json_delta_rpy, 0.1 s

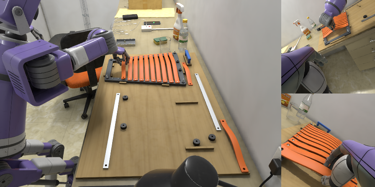R 631 -28 835, 17 -19 -97, 59 -76 26, 19, tips 15 30 124, 23 64 125, 7 64 125, -10 35 63. L 303 357 986, 0 0 -100, -82 57 0, 96, tips 15 12 123, 21 -106 124, 4 -106 125, -13 -107 122. Base. Camera -205 -832 1479, 62 50 -61, 61 -79 -3

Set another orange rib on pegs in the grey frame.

{"right": {"position": {"x": -0.1, "y": 0.3, "z": -1.7}, "grip": 0.05}}
